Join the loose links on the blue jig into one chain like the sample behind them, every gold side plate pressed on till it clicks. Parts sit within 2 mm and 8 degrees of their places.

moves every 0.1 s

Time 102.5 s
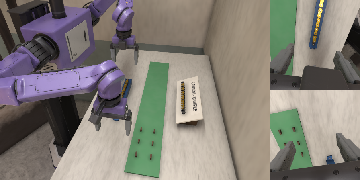C538 R479628357500600500402500519093e395580352 L486616451500600499402501519094e485544532

hold
L501500501
hold
hold
hold
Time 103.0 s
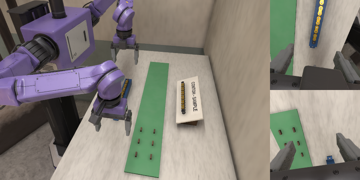C538 R479628357500600500402500519093e395580352 L487617451500600500402500519094e485544534

hold
hold
hold
hold
hold
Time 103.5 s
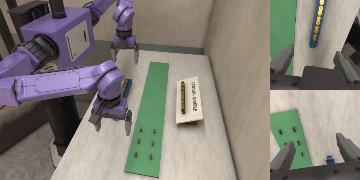C538 R479628357500600500402500519093e395580352 L487617451500600500402500519094e485544533

done
